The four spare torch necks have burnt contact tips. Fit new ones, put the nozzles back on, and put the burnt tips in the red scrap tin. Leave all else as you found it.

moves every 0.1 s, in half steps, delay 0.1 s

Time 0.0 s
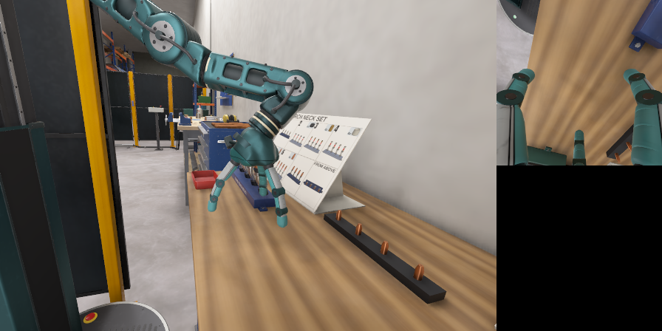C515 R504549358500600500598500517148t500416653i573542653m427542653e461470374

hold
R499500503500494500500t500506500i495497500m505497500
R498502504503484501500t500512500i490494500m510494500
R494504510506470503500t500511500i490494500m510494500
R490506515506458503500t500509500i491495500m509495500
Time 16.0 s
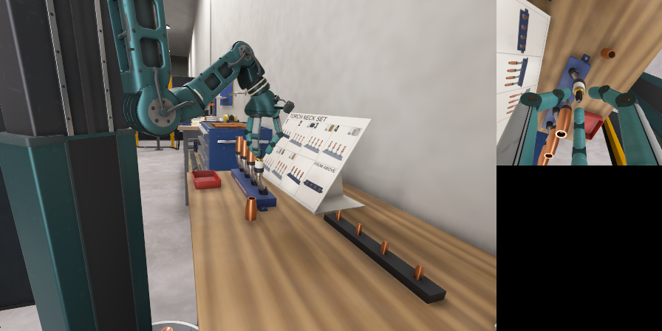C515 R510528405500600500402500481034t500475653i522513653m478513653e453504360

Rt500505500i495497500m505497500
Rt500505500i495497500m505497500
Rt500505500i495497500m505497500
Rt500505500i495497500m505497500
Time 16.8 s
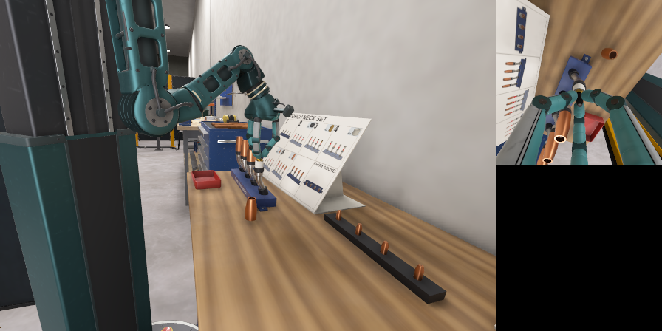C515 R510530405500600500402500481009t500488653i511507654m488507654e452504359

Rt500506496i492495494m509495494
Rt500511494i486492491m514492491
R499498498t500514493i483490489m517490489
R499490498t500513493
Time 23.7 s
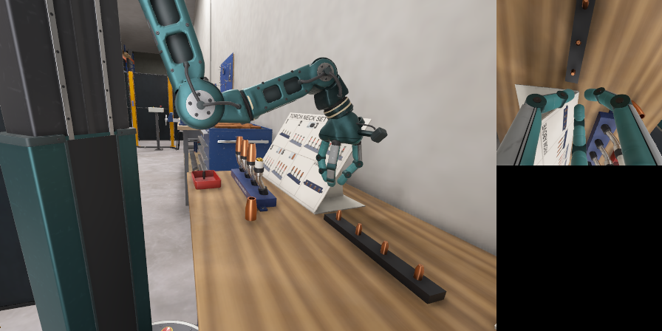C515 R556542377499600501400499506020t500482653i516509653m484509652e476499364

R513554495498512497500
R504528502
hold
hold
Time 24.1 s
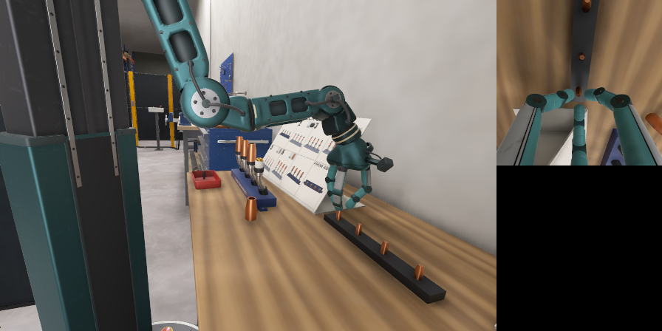C515 R560554375500600500401500516020t500482653i516509653m484509652e478499364

R500500500500500500500
R500502500
R501516502
R502530503
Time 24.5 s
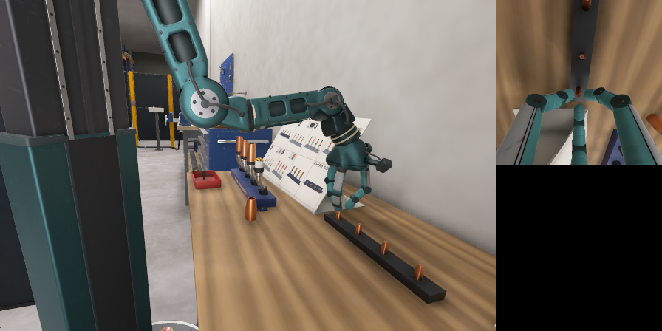C515 R560554375500600500401500516020t500482653i516509653m484509652e478499364

R502536503
R501532502
R498520501
hold
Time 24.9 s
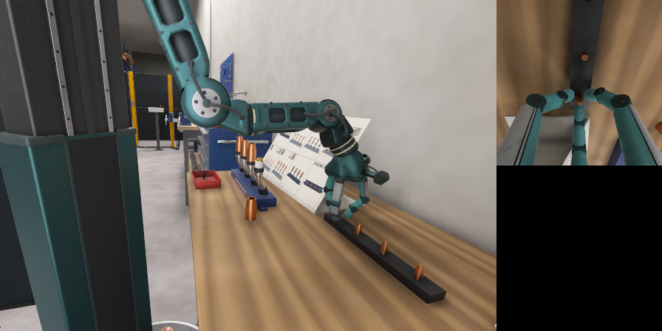C515 R560561375500600500401500516020t500482653i516509653m484509652e479499364

hold
hold
Rt500503500i497498500m502499500
Rt500505500i495497500m504498500
Rt500505500
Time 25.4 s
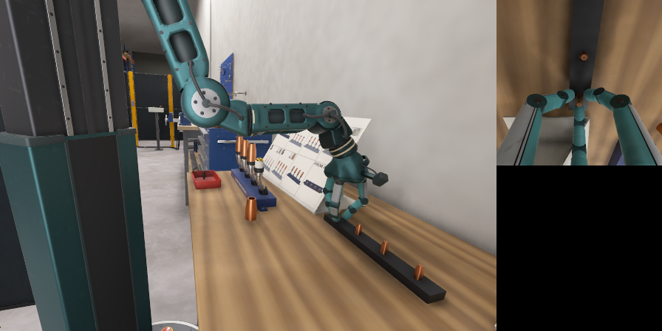C515 R560562375500600500401500516018t500483653i515509653m485509652e478499364

Rt500505500i495497500m504498500
Rt500505500i495497500m504498500
Rt500500499i499499500m504498500
Rt500503498i495497497m503498498
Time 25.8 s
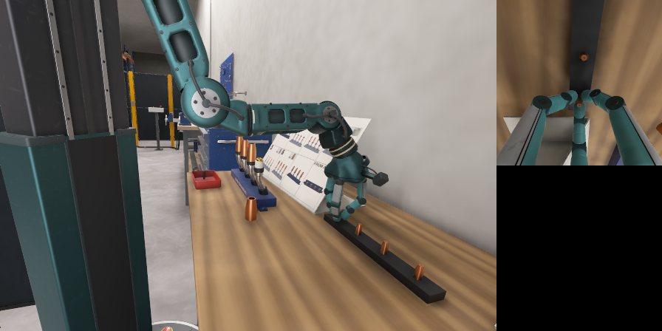C515 R560561375500600500401500516009t500488653i511506654m488507653e478499364

Rt500508495i489494493m509495494
Rt500511495i487492492m511493493
hold
R500498500
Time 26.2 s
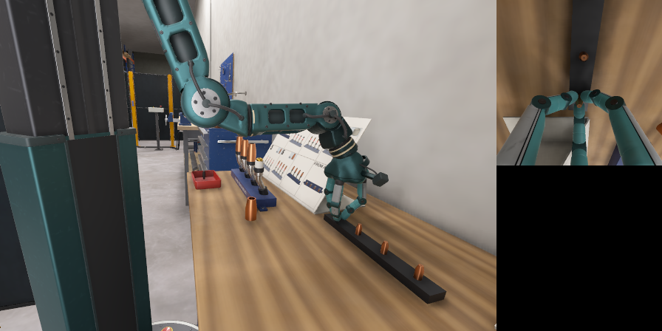C515 R560562375500600500401500516007t500489652i510506653m489506652e478499364

R500490500t500509496
R498478501
R490460506500498500500
R478446513500494500500
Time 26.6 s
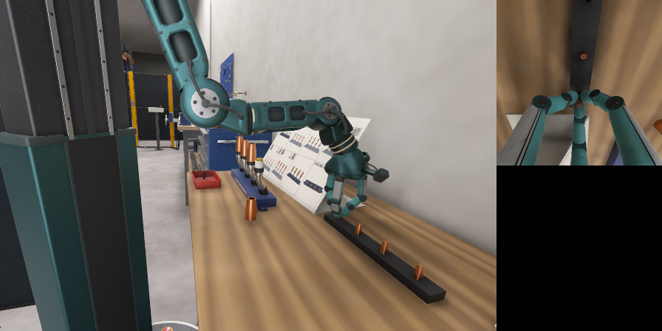C515 R560559375500600500401500516007t500489652i510506653m489506652e478499364

R456436524500488500500
R435432536499484503500t500510495i486492492m512493493
R423432543499484503500t500512494i485491490m514492491
R421436547501484502500t500513493i483490489m515491490
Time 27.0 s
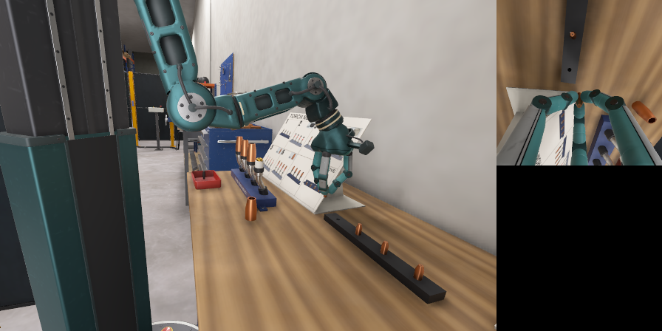C515 R552547380500600500400500508007t500489652i510506653m489506652e471501364

R419440548501482502500
R417440549501482502500i484490490
R416444547499482503500
R414446548499484503500
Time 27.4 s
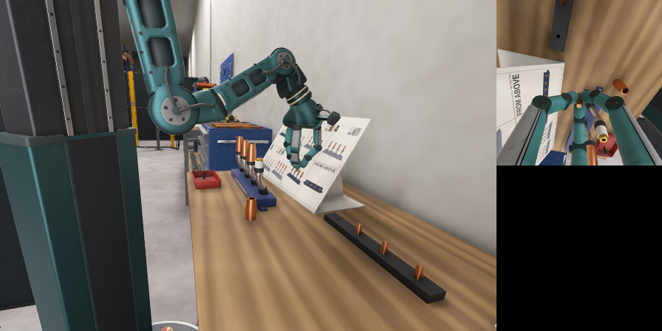C515 R532532391501600500400501495006t500489652i510506652m490506652e462503363

R414452551501484502500
R415460550501486502500
R431478540499490503500
R450498529499492503500
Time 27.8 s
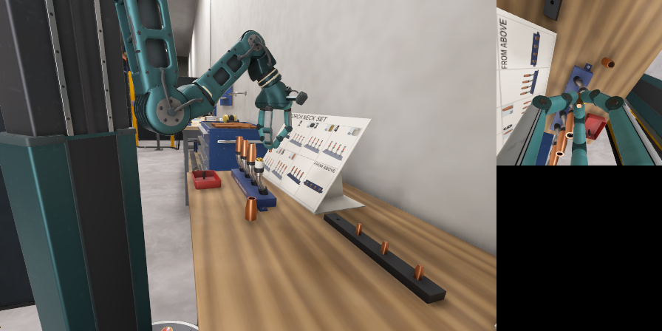C515 R515522402501600500401501484006t500489652i510506652m490506652e457503363

R472520519
R489530509t500509496i489493493m510494494
R497522502
R500508500500498500500m510493494
